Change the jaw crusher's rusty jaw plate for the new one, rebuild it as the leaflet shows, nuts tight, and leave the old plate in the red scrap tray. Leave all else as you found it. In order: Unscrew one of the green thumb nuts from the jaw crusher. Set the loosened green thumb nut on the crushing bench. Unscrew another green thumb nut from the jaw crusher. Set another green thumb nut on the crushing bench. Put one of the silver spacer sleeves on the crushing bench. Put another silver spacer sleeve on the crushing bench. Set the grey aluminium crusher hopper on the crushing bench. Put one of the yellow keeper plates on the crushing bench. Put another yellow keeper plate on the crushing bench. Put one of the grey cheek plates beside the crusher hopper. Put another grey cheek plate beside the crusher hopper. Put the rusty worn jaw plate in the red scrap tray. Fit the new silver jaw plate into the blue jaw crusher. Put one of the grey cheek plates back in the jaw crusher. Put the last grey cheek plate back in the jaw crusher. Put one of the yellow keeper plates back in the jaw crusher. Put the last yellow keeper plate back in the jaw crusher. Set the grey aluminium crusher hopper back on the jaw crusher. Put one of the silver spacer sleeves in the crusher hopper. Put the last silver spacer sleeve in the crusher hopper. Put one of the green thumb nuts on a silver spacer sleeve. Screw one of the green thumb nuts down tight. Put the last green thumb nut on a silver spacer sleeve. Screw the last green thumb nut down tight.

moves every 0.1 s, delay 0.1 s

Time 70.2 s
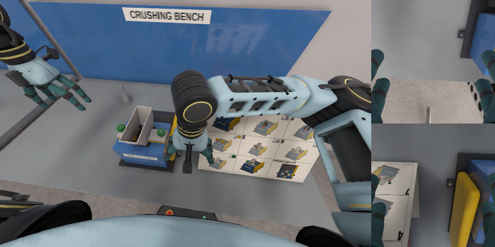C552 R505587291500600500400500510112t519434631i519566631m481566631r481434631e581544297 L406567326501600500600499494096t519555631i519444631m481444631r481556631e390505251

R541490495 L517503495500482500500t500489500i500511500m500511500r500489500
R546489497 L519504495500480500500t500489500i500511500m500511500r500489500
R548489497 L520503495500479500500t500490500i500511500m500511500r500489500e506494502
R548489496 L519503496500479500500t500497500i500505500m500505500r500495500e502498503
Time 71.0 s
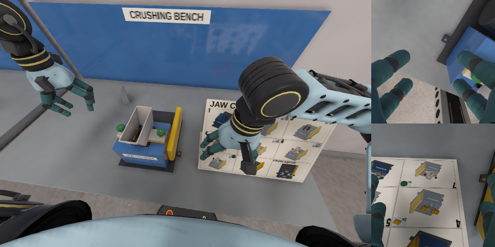C552 R533580288499600500400499510112t519434631i519566631m481566631r481434631e609545279 L417569323500600500592500539046t519532630i519470630m481470630r481530630e392503252

R547489496 L518505494500478500500i500491501m500491501r500509501e500500503
R546489495 L519505493500478500500e499501503
R546490494 L519505493500478500500t500504500
R546490494 L518505494501479500500e501500504
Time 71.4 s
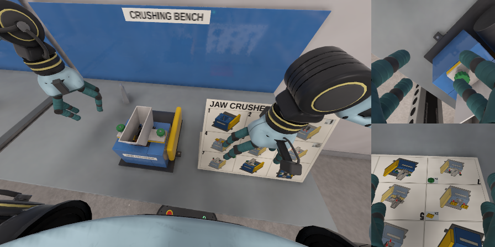C552 R549577287499600500400499510112t519434631i519566631m481566631r481434631e620545264 L423571322500600500579500561056t519537631i519465631m481465631r481535631e392502253

R546490494 L518504494500479500500e500501505
R546490494 L518504495500479500500
R546490493 L517503495500479500500e502499506
R547490493 L518503495500479500500e501500506
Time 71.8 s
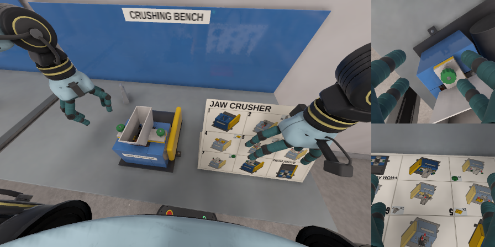C552 R564574285499600500400499510112t519434631i519566631m481566631r481434631e626545246 L429573320500600500562500578058t519537631i519463631m481463631r481537631e393502255

R547489493 L518504494500479499500
R547489493 L517504494500478499500e502499506
R547488494 L517504495501478499500e502500507
R546488495 L517504495500479500500e500503509
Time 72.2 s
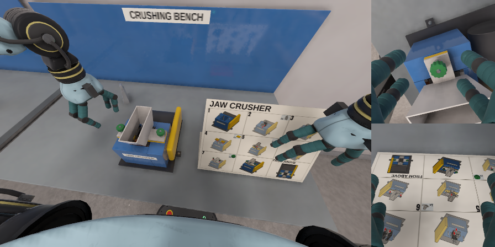C552 R579570283499600500400499510112t519434631i519566631m481566631r481434631e628545230 L435574319500600500540500591058t519537631i519463631m481463631r481537631e394502257

R542489496 L516504495500481500500e499504509
R536491497 L515503495500483500500
R528493498 L511502496500487499500e501501505
R520496498 L508502497500491499500
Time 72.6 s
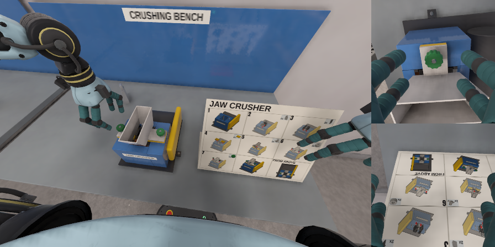C552 R593567282499600500400499510112t519434631i519566631m481566631r481434631e627545222 L440575317499600500519500598058t519537631i519463631m481463631r481537631e394502259

R512498498 L504501499500495499500e498503503
hold
hold
hold
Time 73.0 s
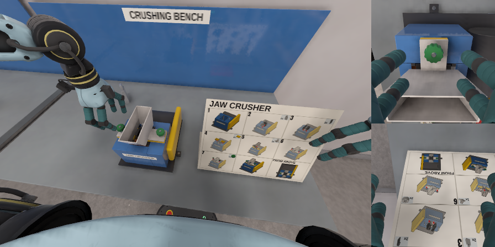C552 R597566282500600500400500510112t519434631i519566631m481566631r481434631e626545220 L442575317500600500513500599058t519537631i519463631m481463631r481537631e394502260

hold
hold
hold
R499499499 L499499498
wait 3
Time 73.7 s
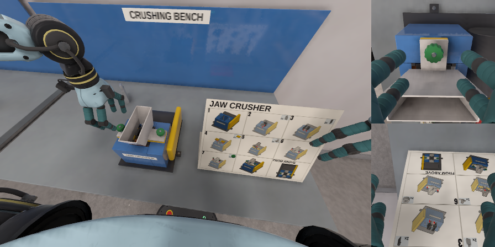C552 R597566282500600500400500510112t519434631i519566631m481566631r481434631e627545220 L442575317500600500513500599058t519537631i519463631m481463631r481537631e394502260

L499502499t500494500i500506500m500506500r500494500
L499504499t500488500i500512500m500512500r500488500
L499508499t500488500i500512500m500512500r500488500
L499511499t500496499i500506499m500506499r500494499
L499514500t500485496i500523493m500523493r500477493
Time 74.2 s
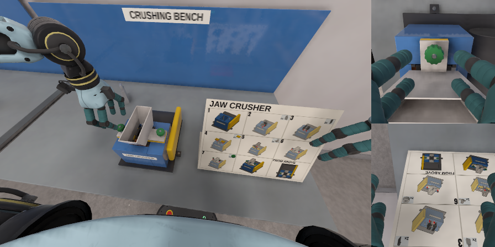C552 R597566282500600500400500510112t519434631i519566631m481566631r481434631e627545220 L441577317500600500513500599037t519526631i519473631m481473631r481527631e394503261

L499514500t500495499i500508498m500508498r500492498
L499513500t500484495i500523491m500523491r500477491
L499512499501500500500t500505502i500492503m500492503r500508503
L499509499
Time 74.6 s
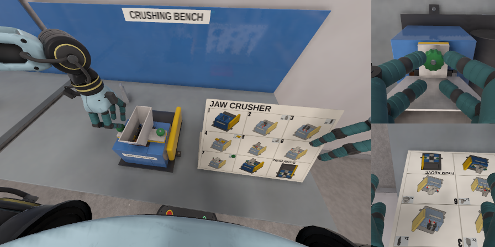C552 R597566282500600500400500510112t519434631i519566631m481566631r481434631e627545220 L441582317500600500514500599008t519514628i519490626m481490626r481510626e394503262

L499506500
L500503499
hold
L500500499
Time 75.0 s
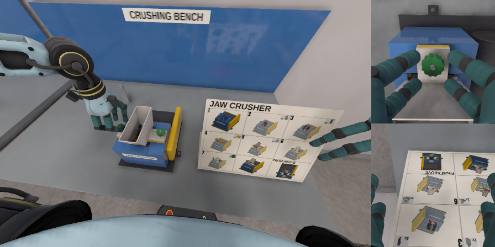C552 R597566282500600500400500510112t519434631i519566631m481566631r481434631e627545220 L441584317500600500513499599029t519523631i519478631m481478631r481522631e394504263

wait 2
L499501499
L499503499
L499506499
L500509499
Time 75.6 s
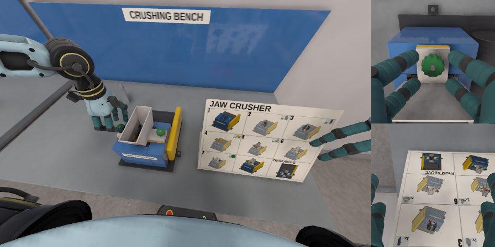C552 R597566282500600500400500510112t519434631i519566631m481566631r481434631e627545220 L441585317500600501513499599030t519523631i519477631m481477631r481523631e394504263

L499510499
L499511499
L499508499
L499506499
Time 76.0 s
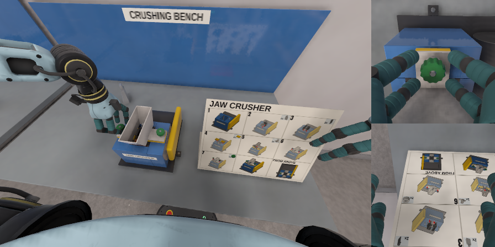C552 R597566282500600500400500510112t519434631i519566631m481566631r481434631e627545220 L441588317500600501514499599030t519523631i519477631m481477631r481523631e394504264

hold
hold
hold
hold
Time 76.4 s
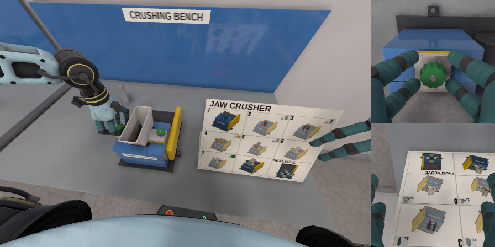C552 R597566282500600500400500510112t519434631i519566631m481566631r481434631e627545220 L441589317500600501514499599030t519523631i519477631m481477631r481523631e394504265

Lt500496500i500505500m500505500r500495500
hold
Lt500496500
Lt500496500i500505500m500505500r500495500
Lt500496500i500504500m500504500r500495500
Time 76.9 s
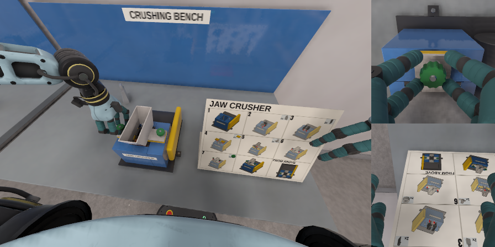C552 R597566282500600500400500510112t519434631i519566631m481566631r481434631e627545220 L441589317500600501514499599020t519518631i519482631m481482631r481518631e394504265

Lt500496500i500505500m500504500
Lt500496500i500505500m500505500r500495500
Lt500496500i500504500m500499500r500501500
Lt500496500i500505500m500499500r500501500
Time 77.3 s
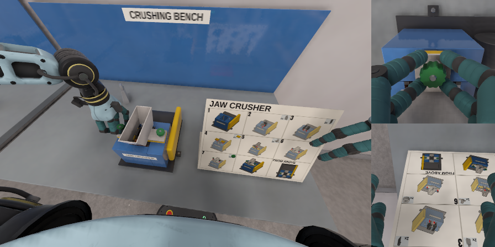C552 R597566282500600500400500510112t519434631i519566631m481566631r481434631e626545220 L441589317500600501514499599010t519513631i519488631m481485631r481515631e394504265

Lt500496500i500505500
Lt500496500
Lt500496500i500505500
Lt500496500i500504500
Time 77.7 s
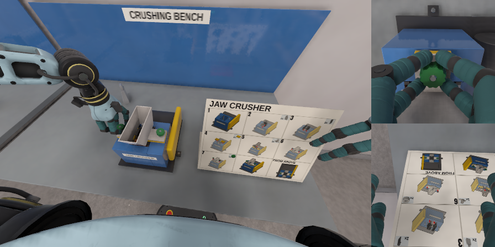C552 R597566282500600500400500510112t519434631i519566631m481566631r481434631e627545220 L441589317500600501514499599000t519509631i519493631m481484631r481516631e394504265

Lt500496500
Lt500498499i500504498m500506498r500494498
Lt500495497i500510495m500511496r500488496
Lt500491495i500515491m500517493r500483493
Lt500490495i500516491m500516493r500484493
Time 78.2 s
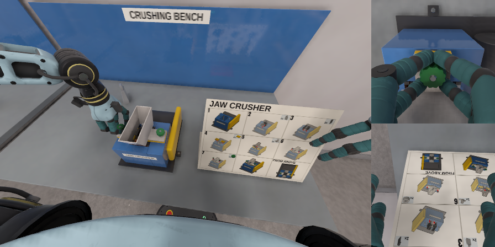C552 R597566282500600500400500510112t519434631i519566631m481566631r481434631e626545220 L441589317500600501514499599000t519507630i519495631m481488630r481512630e394504265

Li500515492
L499499500
hold
hold
L499499499
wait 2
Lt500495498i500511494m500509496r500491496
